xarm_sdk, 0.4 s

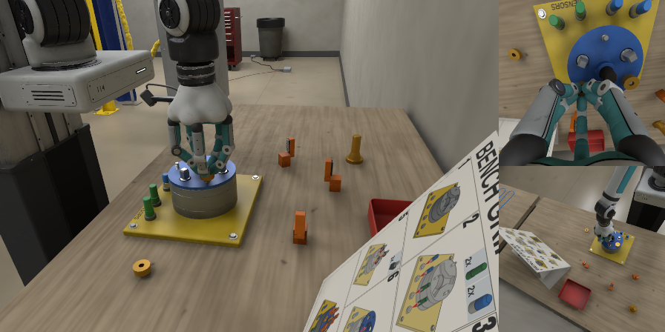R 436 -184 117, 0 0 -100, 88 47 0, 11, tips 0 -14 146, 13 -5 146, 9 10 146, -8 11 147, -14 -6 147. Base. Camera 626 -697 392, -19 87 -46, 98 20 -4
arm.set_servo_cartesian([435.6, -183.7, 117.3, 179.8, 0.0, 118.2])
arm.set_gripper_position(61)
arm.move_thumb(0.0, -14.0, 146.2)
arm.move_index(13.1, -4.7, 146.2)
arm.move_middle(8.9, 9.6, 146.2)
arm.move_ring(-8.3, 11.1, 147.0)
arm.move_little(-13.6, -5.5, 147.0)
base.move(0.0, 0.0, 0.0)

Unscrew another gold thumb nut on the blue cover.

arm.set_servo_cartesian([434.8, -182.4, 119.7, 179.8, 0.1, 137.6])
arm.set_gripper_position(76)
arm.move_thumb(0.0, -13.8, 146.1)
arm.move_index(17.5, -5.5, 148.2)
arm.move_middle(12.8, 12.6, 148.2)
arm.move_ring(-8.1, 10.9, 146.8)
arm.move_little(-9.4, -1.5, 144.6)
